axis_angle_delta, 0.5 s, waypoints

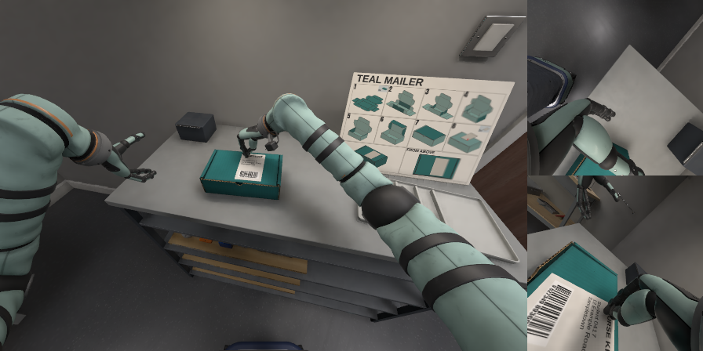R 647 54 917, 6 12 -99, 45 88 14, 0, tips 11 42 101, 17 37 103, 3 39 103. L 559 300 986, 91 -25 -34, 33 -9 94, 81, tips 12 10 103, 17 -87 105, 3 -90 105. Base. Head 0 31. Camera 210 2 1268, 70 0 -71, 0 -100 0

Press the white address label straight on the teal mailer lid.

right position: 0.0 -3.5 -0.5; rotation: -0.46 -0.17 -0.87 0.1; thumb: 0.7 3.0 -2.2; index: -0.3 -2.1 -1.4; middle: 0.2 -1.1 -0.6
left position: 0.1 -0.1 -0.1; rotation: 0.22 0.28 0.94 0.6; thumb: 0.0 -0.1 0.0; index: 0.0 -0.1 -0.1; middle: 0.0 0.0 -0.1
base: 0.0 0.0 0.0
head: -0.1 0.0
